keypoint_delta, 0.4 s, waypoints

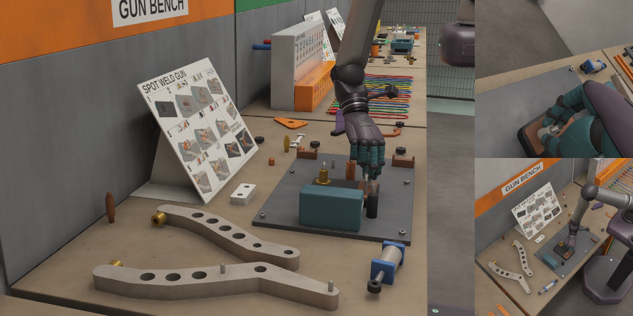R 289 427 1143, -1 100 -5, 21 -4 -98, 5, tips 15 35 124, 24 55 125, 6 55 125, -10 43 56, -22 42 51. Base. Camera 487, 0 32 95, 100 1 0

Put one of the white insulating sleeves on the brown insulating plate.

R500501500498499507501499493t500495500i500504500m500504500r500500500l500500500
